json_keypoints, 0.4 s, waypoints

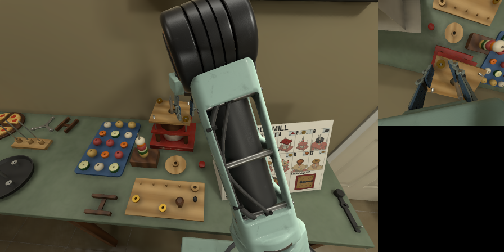R 536 194 224, 1 -1 -100, -49 87 -1, 46. Base. Head 4 46. Camera 1 141 706, 69 5 -72, 7 -100 0
{"arm": {"points": [535.0, 195.1, 344.2, 552.2, 165.1, 224.6, 519.5, 222.5, 223.8]}, "base": [0.0, 0.0, 0.000], "head": [0.071, 0.804]}

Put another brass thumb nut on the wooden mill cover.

{"arm": {"points": [503.6, 213.1, 374.2, 526.3, 187.6, 254.6, 482.6, 235.7, 253.7]}, "base": [0.0, -0.1, 0.000]}
